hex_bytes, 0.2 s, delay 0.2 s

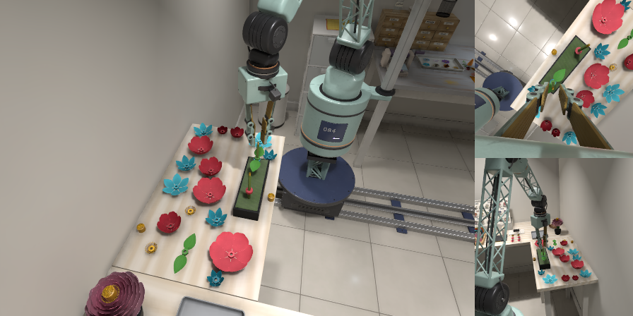R 66 596 701, 0 100 -1, -95 -1 -30, 30. Base. Camera 788, 0 70 71, 100 0 0

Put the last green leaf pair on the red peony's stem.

9059707E27F3800819D4A800800800
